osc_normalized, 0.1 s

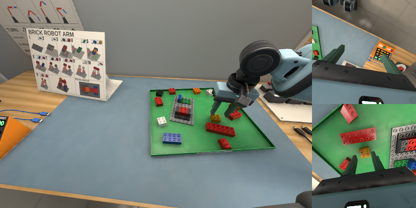R 483 -281 51, 1 0 -100, 30 95 0, 41. L 333 350 319, 0 0 -100, 0 100 0, 110. Base. Head -5 45. Camera 243 -7 363, 70 -6 -71, -9 -100 0

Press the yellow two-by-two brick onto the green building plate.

[0.000, 0.000, 0.000, 0.000, 0.000, 0.000, 0.25, 0.000, 0.000, 0.000, 0.000, 0.000, 0.000, -1.00, 0.000, 0.000, 0.000, 0.000, 0.000]
